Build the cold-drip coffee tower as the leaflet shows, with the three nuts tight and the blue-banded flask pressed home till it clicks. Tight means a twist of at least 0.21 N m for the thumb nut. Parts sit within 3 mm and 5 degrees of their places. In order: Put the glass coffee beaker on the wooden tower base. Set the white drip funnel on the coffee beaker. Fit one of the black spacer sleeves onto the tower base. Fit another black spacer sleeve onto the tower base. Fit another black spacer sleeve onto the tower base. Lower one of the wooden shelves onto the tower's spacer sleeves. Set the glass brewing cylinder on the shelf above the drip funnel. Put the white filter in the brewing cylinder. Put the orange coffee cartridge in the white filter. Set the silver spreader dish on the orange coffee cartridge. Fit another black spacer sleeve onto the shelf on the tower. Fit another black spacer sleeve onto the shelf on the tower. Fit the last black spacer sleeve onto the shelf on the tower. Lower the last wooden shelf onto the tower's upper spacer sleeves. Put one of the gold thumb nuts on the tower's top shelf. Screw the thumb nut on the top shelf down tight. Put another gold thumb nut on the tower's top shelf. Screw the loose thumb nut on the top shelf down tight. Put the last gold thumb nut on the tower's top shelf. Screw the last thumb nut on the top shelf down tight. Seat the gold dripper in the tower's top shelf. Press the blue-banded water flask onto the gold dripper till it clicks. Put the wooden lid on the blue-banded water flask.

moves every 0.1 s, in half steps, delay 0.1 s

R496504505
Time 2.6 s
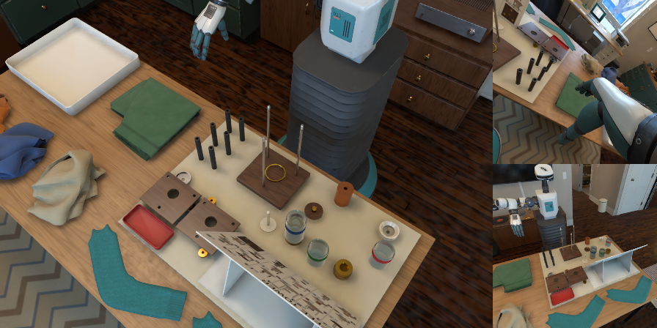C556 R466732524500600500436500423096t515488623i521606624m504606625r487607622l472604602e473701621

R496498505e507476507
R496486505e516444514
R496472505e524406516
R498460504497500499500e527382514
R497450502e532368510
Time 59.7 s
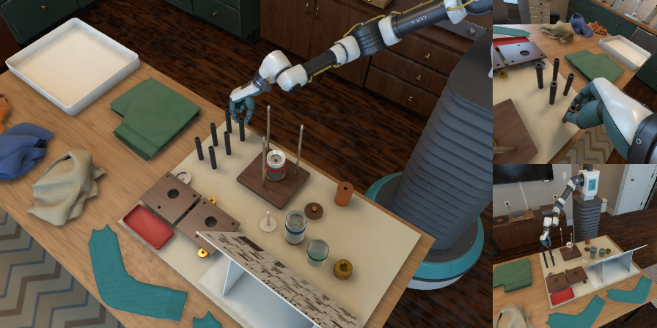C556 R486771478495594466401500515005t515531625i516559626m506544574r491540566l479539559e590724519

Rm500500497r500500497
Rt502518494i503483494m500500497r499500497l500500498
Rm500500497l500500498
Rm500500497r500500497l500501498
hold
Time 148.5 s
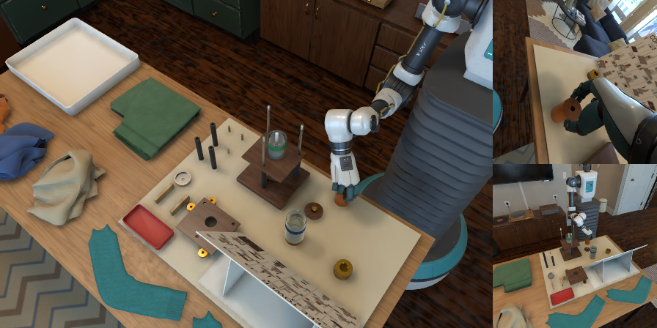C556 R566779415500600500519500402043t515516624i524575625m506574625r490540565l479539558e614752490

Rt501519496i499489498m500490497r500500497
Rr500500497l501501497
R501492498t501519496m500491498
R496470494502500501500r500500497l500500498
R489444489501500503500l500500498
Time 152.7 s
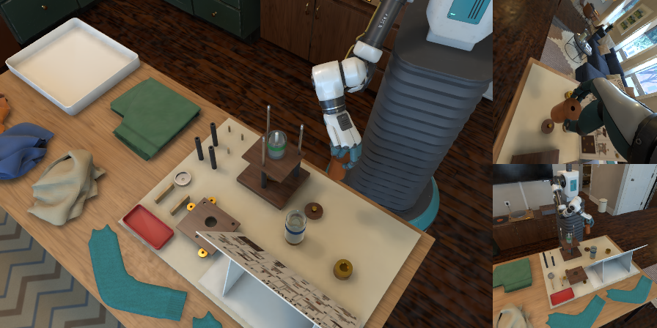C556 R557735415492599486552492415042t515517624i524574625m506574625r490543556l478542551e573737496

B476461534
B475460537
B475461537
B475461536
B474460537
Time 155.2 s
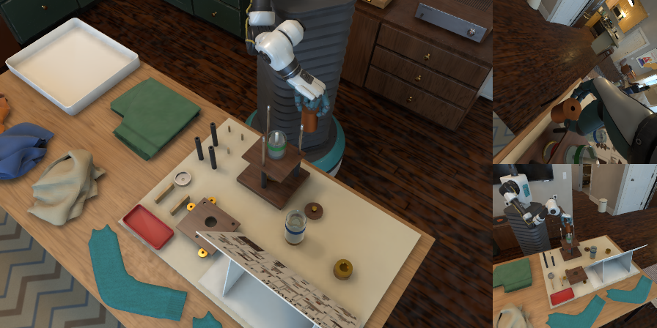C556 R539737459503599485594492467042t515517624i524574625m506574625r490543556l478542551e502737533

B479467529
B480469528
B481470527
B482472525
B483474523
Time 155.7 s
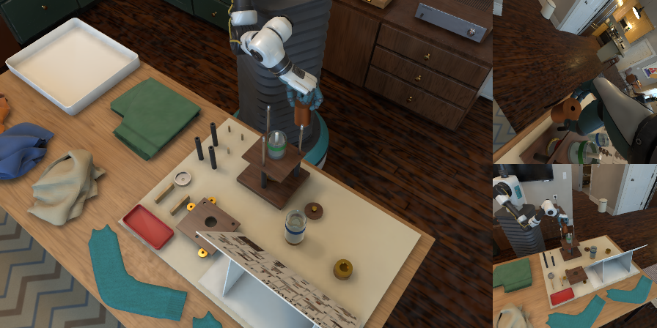C556 R534737464505599485597492478042t515517624i524574625m506574625r490543556l478542551e489737534

B484475522
B485477521
B487477521
B489478519
B489481516
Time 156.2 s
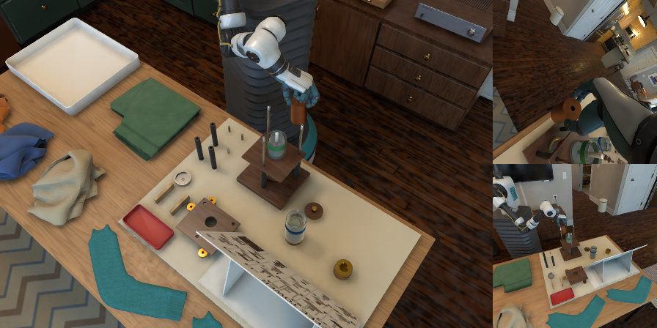C556 R532737466506599486599492486042t515517624i524574625m506574625r490543556l478542551e479737534

B489484513
B490487511
B491490510
B493492509
B495493507
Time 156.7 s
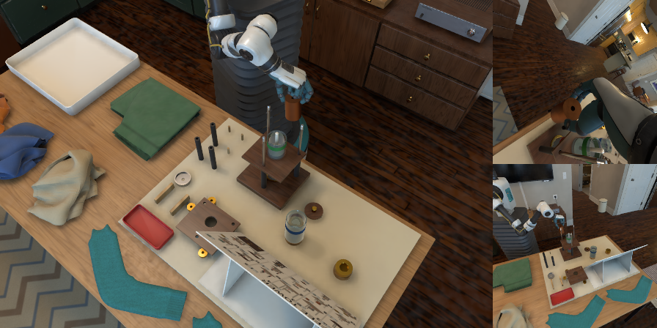C556 R527737470507599486599492491042t515517624i524574625m506574625r490543556l478542551e472738534

B496494505
B497496503
hold
hold
hold
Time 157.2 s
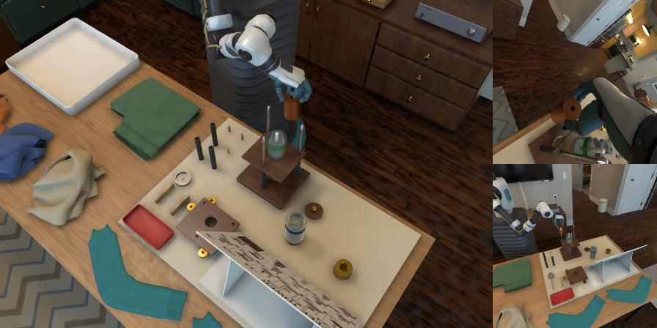C556 R527737471507599486599492493042t515517624i524574625m506574625r490543556l478542551e470738534

hold
hold
hold
hold
hold
R497478476502506500500
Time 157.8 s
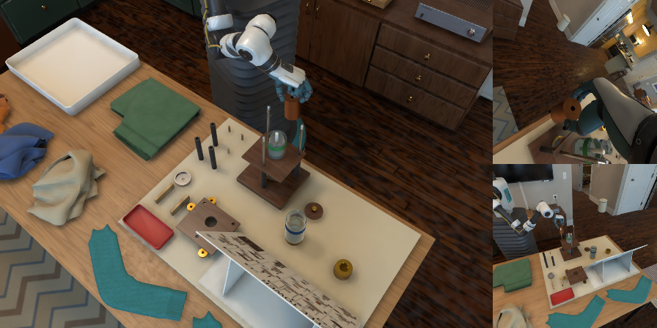C556 R527737470507599486599492493042t515517624i524574625m506574625r490543556l478542551e470738534

R497454450502510502500
R494436430504514504500
R486432422506516504500
R468434419508518504500
R454440421512520502500
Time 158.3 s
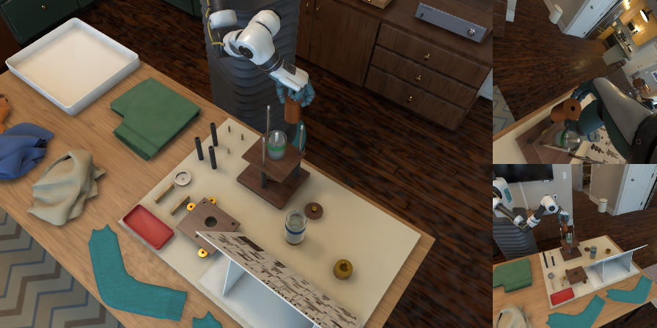C556 R526723455503599490598496482042t515517624i524574625m506574625r490543556l478542551e475726522

R446456424512520502500
R448474432512518502500
R463498455508512500500
R481516477502506500500
R490518494
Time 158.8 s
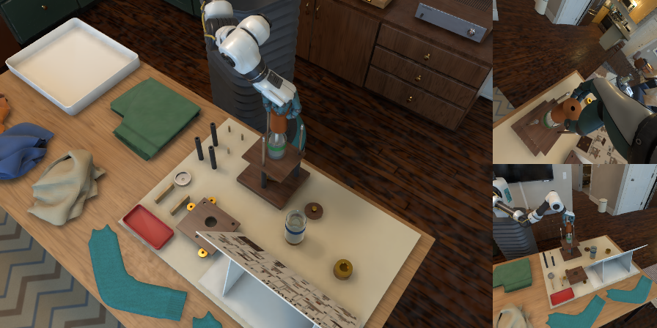C556 R515716439500600501595500468042t515517624i524574625m506574625r490543556l478542551e472708510

hold
hold
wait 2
R494502502
R492504502
R492506502
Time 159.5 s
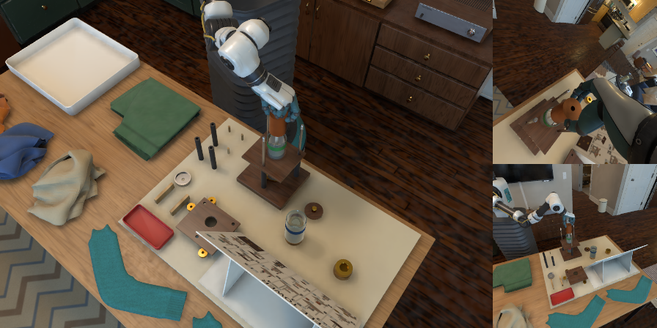C556 R514718438500600500595500468042t515517624i524574625m506574625r490543556l478542551e472709510

R494504502
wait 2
R496502502
R496506502500500498500t501519497m500490497
R496510500500500496500
R496512500
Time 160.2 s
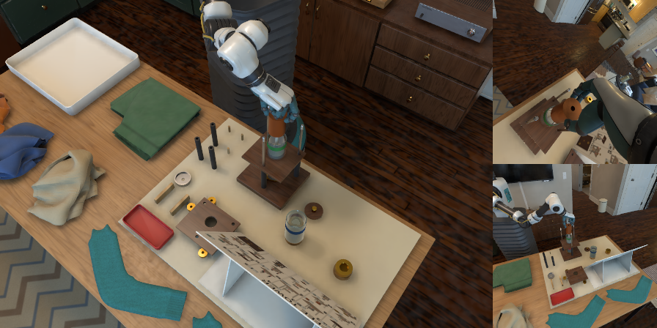C556 R514718438500600500595500468042t515517624i524574625m506574625r490543556l478542551e471710510

R496512500
R496512502
R496512502
R494512502
R494512500
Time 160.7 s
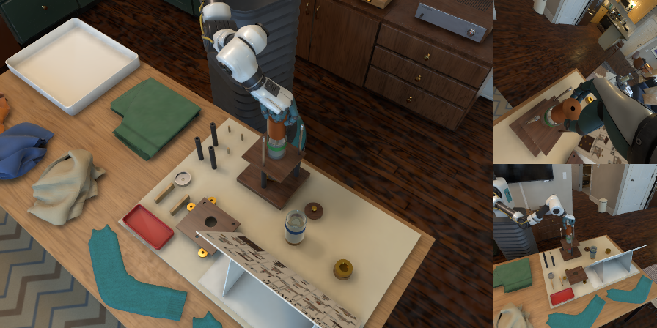C556 R514721438501600500595499468042t515517624i524574625m506573625r490543556l478542551e470711511

R496510500
hold
hold
hold
R496512502
R496524502498500500500
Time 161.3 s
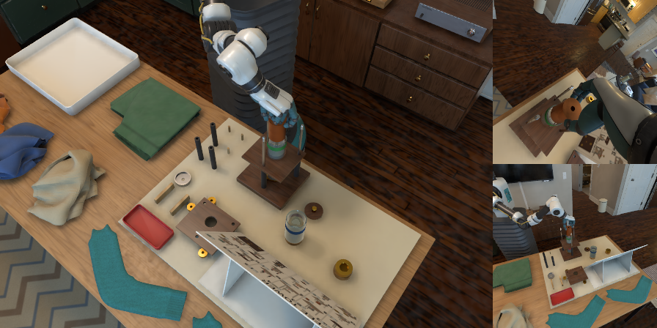C556 R514723437501600500595499468042t515517624i524574625m506573625r490543556l478542551e470712511

R496534502
R496534502
R496536502
R496538502
R498542502
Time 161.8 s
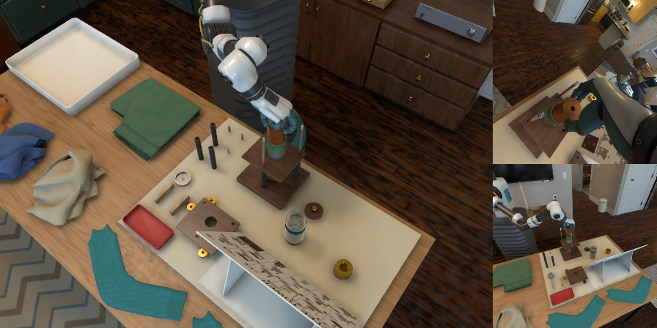C556 R514731438501600499595499468042t515517624i524574625m506573625r490543556l478542551e469716513

R498544502
R496536502
R496528502
R496516502
hold
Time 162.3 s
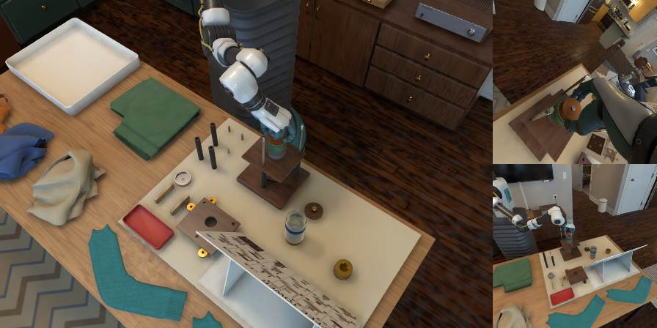C556 R514740438501600499595499468042t515517624i524574625m506573625r490543556l478542551e468719516

hold
Rt501515498i499492499m500493498
Rt500505500i500497500m500498500
Rt500499500i500501500m500501500
Rt500497500i500504500m500503500
Rt500496500i500506500m500505500
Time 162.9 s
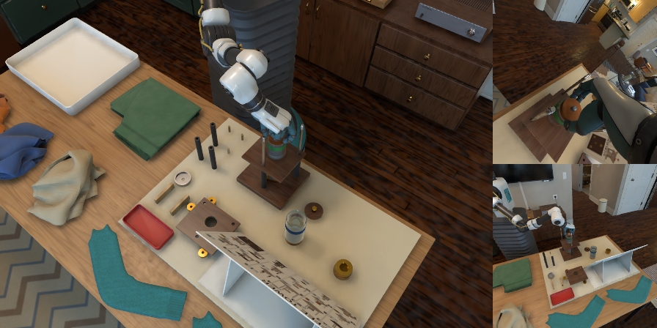C556 R514741438501600499595499468045t514515625i524575626m506574625r490543556l478542551e468720516

Rt500492500i500510500m500511500r500500503l500499504
Rt500495500i500507500m500511500r500499503l500499503
Rm500506500r500498507l501498506
R496498502t501501500m500501500r500499504l500499502
R494476502r500500504l500500502
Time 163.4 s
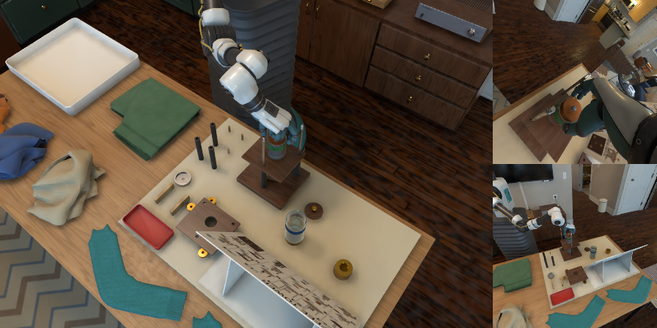C556 R514741438501600499595499468062t514508625i524584626m506586625r490541561l478540555e468720516

R486456506500502500500t501500500r500500502l500500502
R464456515500508500500r500500502
R437472526502516500500t500498500i500501500m500501500r500500502
R413488529506526502500r500500502l501500502
R403498527510532504500i500502500m500502500
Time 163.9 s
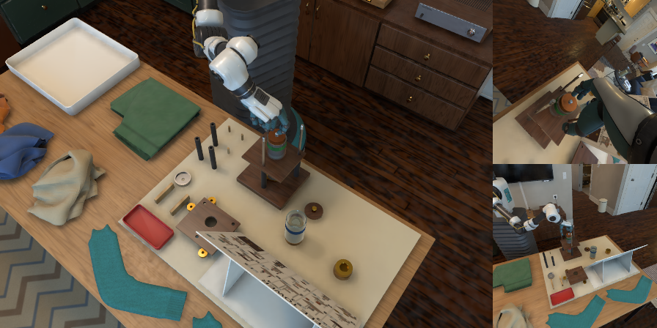C556 R505732441500600499592499460062t515508625i524585626m506585625r490541564l478540558e461721516

R410512513512536504500r500499501
R422524498510536502500t500499500i500502500l500499501
R432536486508536500500m500501500
R435544478508538500500t500498500i500502500m500502500
R433554472506538500500
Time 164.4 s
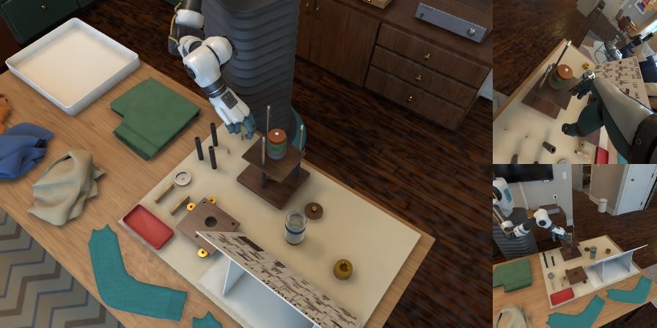C556 R485737442499600508574506433065t515507625i524587626m506587625r490540566l478539560e442724520

R431560470504538500500t500498500m500502500
R425570470502538502500
R423576474500536502500
R419582476498536502500
R419582480496532504500
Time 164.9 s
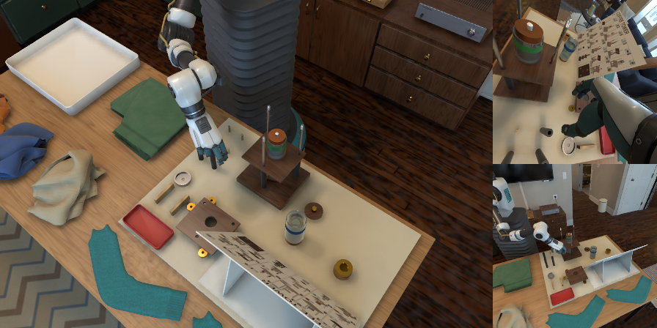C556 R466754434502599511547509412069t515505625i524588626m506589625r490540566l478539560e433725524

R418584488494528504500
R420582498494526504500
R420584508492522504500
R423582516490518504500
R435574522490512504500
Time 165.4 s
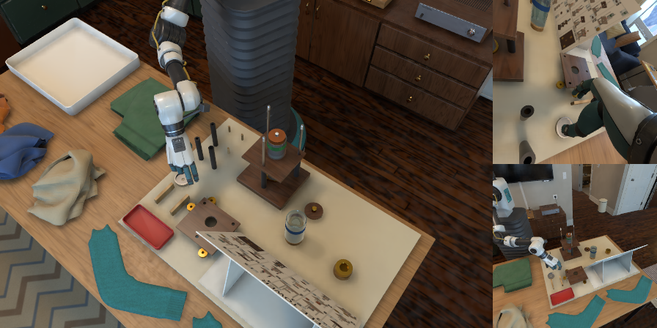C556 R445776433501600506524505403069t515505625i524588626m506589625r490540566l478539560e425728532

R449562525490506502500
R471538517
hold
hold
hold
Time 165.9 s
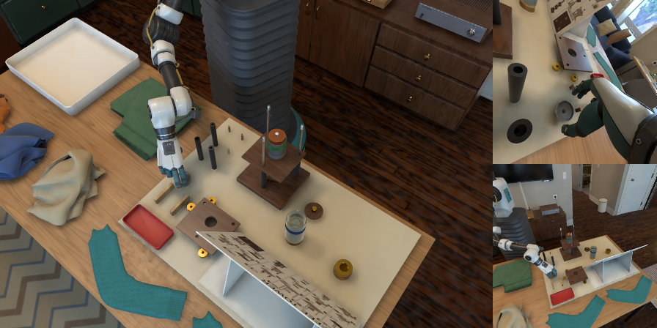C556 R437786436500600500520500402069t515505625i524588626m506589625r490540566l478539560e419730539

R498502502
R498504502
R498518502
R500534500
R498542500500502500500
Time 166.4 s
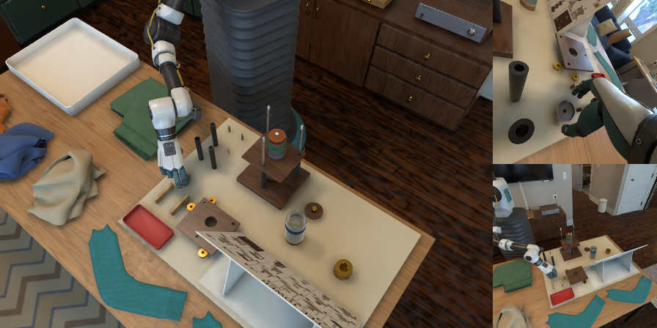C556 R437788436500600500520500402069t515505625i524588626m506589625r490540566l478539560e419731539

R496536500
R496522500
hold
R498504500
Rt500504500i500496500m500495500
hold
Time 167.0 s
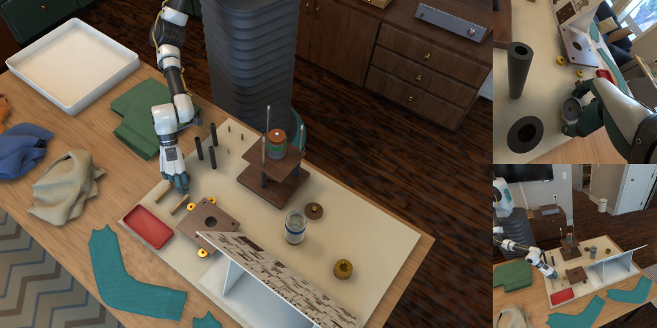C556 R437794436500600500519500402069t515505625i524588626m506589625r490540566l478539560e423733539

Ri500496500m500495500
Rt500503500i500495500m500495500
Rt500503500m500495500
Rt500503500i500495500m500495500
Rt500504500i500495500m500495500
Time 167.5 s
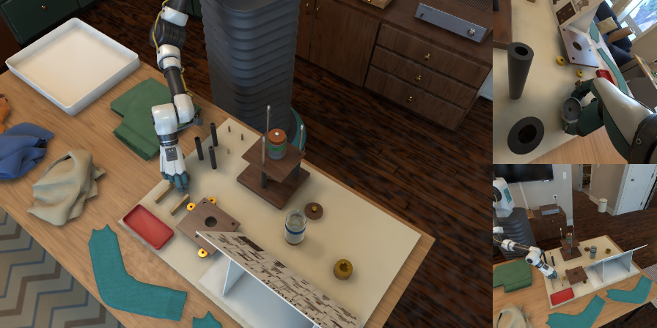C556 R437794436500600500519500402056t515510625i524582626m506581625r490540566l478539560e423733539

Rt500504500i500495500m500495500
Rt500504500i500495500m500495500
Rt500499500i499494500m500501500
Rt500502500i499498500m500499500
Rt500509499i499496499m500496499r500500498l501501498
Rt501517498i499494499m500493499r500500497
Rt501517497i499493498m500493498l501500497
Rt501517498i499491499m500491498r500500497l501500497
Ri499490499r500500497
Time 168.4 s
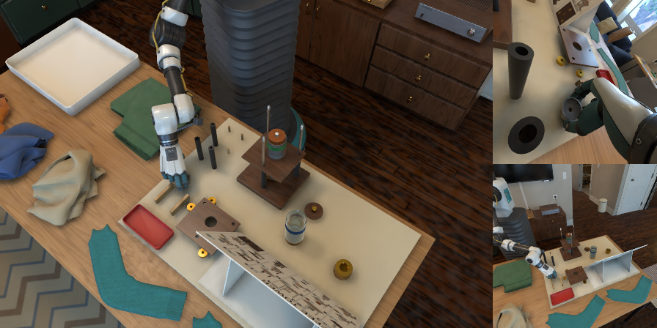C556 R437794436500600500519500402047t515514624i524577625m506576625r490540564l479539558e423733539

Rr500500497l500500498
Rr500500497l500500498
hold
R498504500t501517497r500501497l500501498
hold
hold
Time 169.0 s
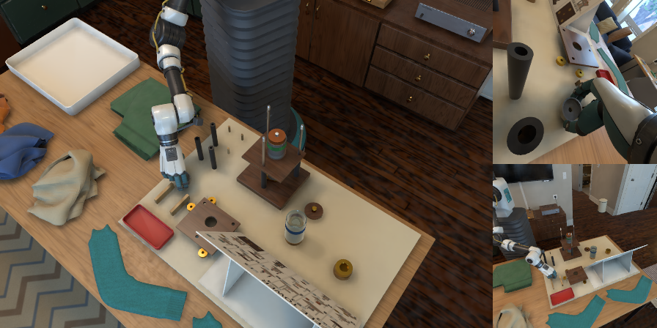C556 R437794436500600500519500402047t515514625i524576626m506576625r490540558l479540553e423733539

R504478498500498500500i499492498r500501499l500501498
R514452492
R533430483498498502500
R553424480496496504500r499501499l500501499
R567422476496496504500
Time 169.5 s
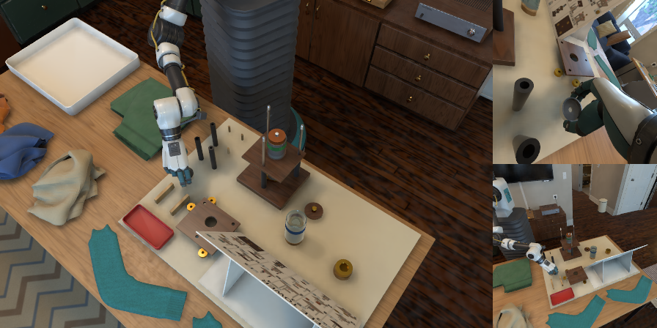C556 R443783434499600499520499402047t515514624i524576625m506576625r490541557l478541551e423732538

R573422478496498504500
R573424482496500504500
R572426488496500504500
R572424496496502502500
R574422504496506502500
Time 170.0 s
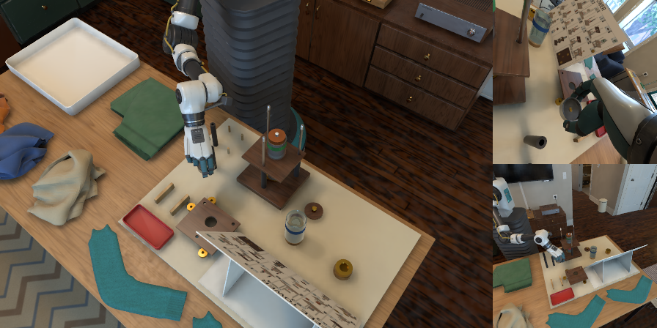C556 R462762429495600495521496402047t515514624i524576625m506576625r490542556l478542551e435733531

R572422510496508502500
R570422516496510500500
R563422520496512498500
R563418522496512496500
R565418526496514496500
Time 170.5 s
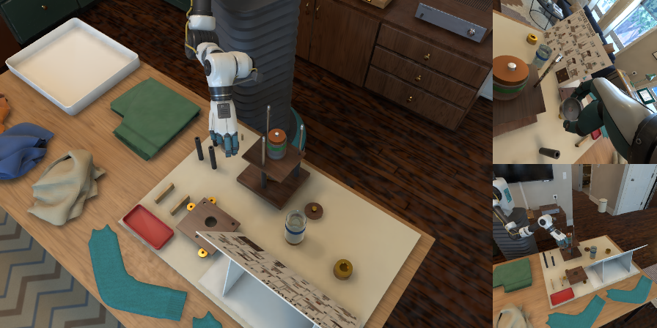C556 R481741432495599491512492401047t515514624i524576625m506576625r490542556l478542551e453733527

R567422530498516494500
R569430534500518492500
R571440534502516490500
R573464524506510492500
R572494510508504496500t500517498i500492499r500501500
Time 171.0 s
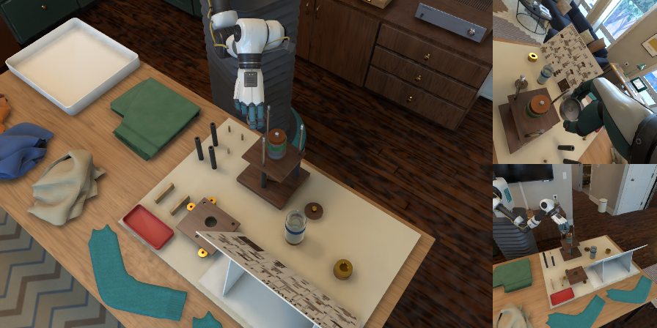C556 R501722440500600491498491400047t515514624i524576625m506576625r490542556l478542551e476729526

R562528490510498498500
R545552477512492500500
R523558479508492502500
R508552486504494500500
R500532496
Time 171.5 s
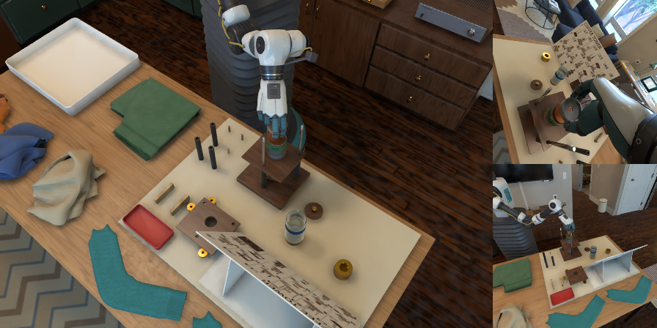C556 R514731437500600500501500400047t515514624i525576625m506576625r490543556l478542551e488724526

hold
hold
hold
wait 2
R494500502
hold
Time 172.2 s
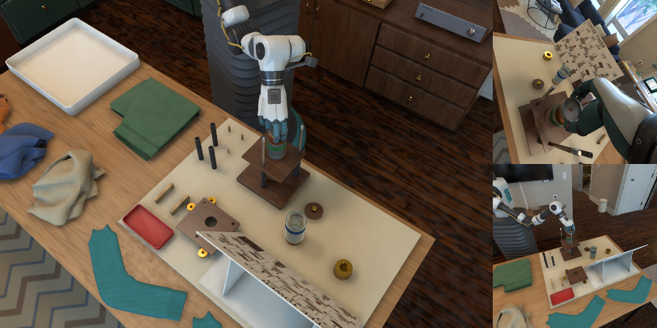C556 R514733437500600500502500400047t515514624i525576625m506576625r490543556l478542551e487725526

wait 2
R494502502t502517497
R494504504500500502500
R494508506
R496512504
R496514502
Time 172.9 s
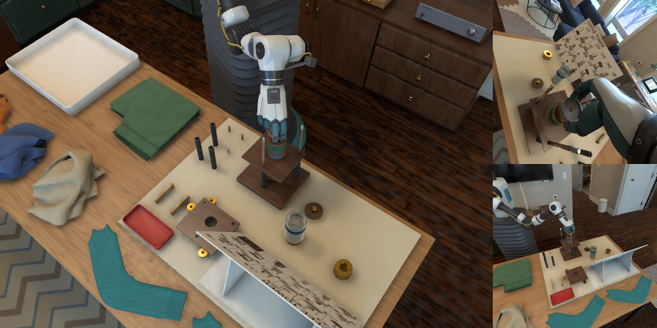C556 R514734437499600500502500400047t515514624i525576625m506576625r490543556l478542551e487726527

R496514500
R496512500
R496512500500500500500
R496512502
R496510502
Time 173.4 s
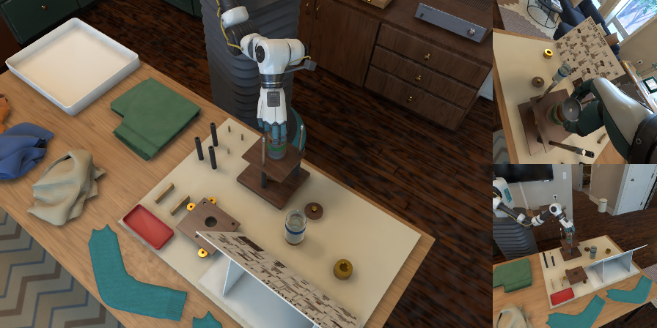C556 R514737437499600500502500400047t515514624i525576625m506576625r490543556l478542551e486727528

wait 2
Rt501511499i499495500m500494499
Rt500503500i500499500m500499500
Rt500498500i500501500m500502500
Rt500497500i500504500m500504500
Rt500494500i500507500m500508500r500500501l500500501
Rt500493500i499509500m500508500r500499502l500498504
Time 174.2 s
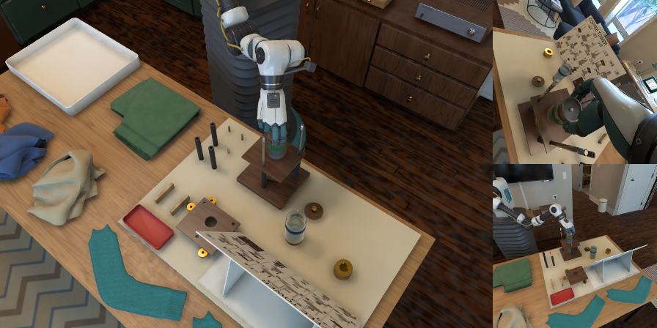C556 R514738437499600500502500400052t515511624i525579625m507579625r490543556l478542551e486727528

Rt500496500i499506500r500498506l500499503
Rt500499500r500499504l501499504
R494492502t500501500
R494462502500502496500r500498503l501498504
R490434504498506492500r500498504l501499504
